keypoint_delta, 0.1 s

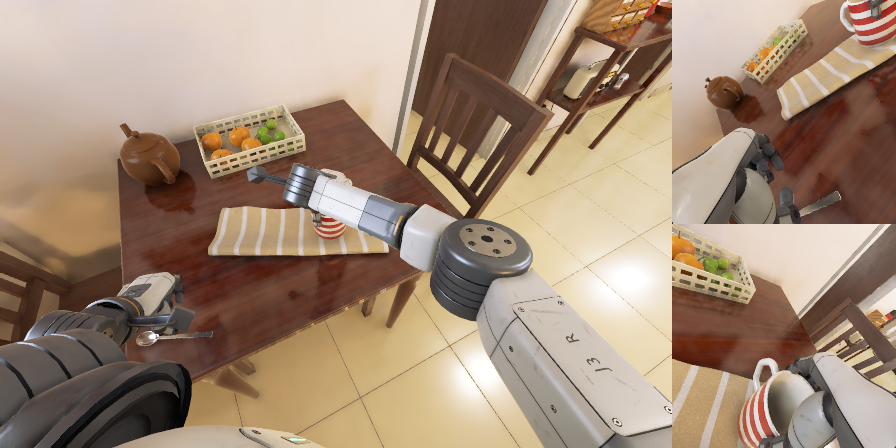R -24 504 428, 2 100 8, 32 -8 94, 77, tips 15 3 125, 21 94 126, 4 96 125, -13 94 122, -27 92 108. L -292 525 190, -1 100 -1, 16 -1 -99, 11, tips 17 -28 106, 18 -65 108, 6 -44 74, -10 -40 66, -21 -39 60. Camera 596, 0 80 60, 100 0 0

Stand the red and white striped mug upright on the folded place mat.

R500500500504498512495500486t499505500i500499500m500499500r500500500l500500500 L500500500500500504501500496t500500500i500500500m500500500l501500500
